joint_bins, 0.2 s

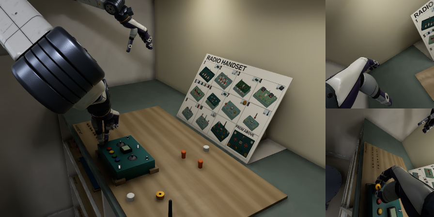R joints 19 69 -71 126 32 -31 13, 305 -190 69, -1 0 -100, 55 83 -1, 13, tips 14 32 124, 24 61 125, 5 58 125, -10 43 56, -22 42 51. L joints 93 37 -107 90 -122 55 -113, 664 167 269, 0 0 -100, -100 1 0, 96, tips 15 12 123, 21 -106 124, 4 -106 125, -13 -106 122, -28 -104 102. Torso joints 892. Base. Camera 21 -934 509, 53 75 -39, 82 -58 0

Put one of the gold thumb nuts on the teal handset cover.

87 115 160 139 64 92 208 2 128 128 128 128 128 128 128 128 128 128 128 128 128 128 128 128 128 128 128 128 128 128 255 128 128 128 128 128 128 128 128 128 128 128 128 128 128 128 128 128 128 128
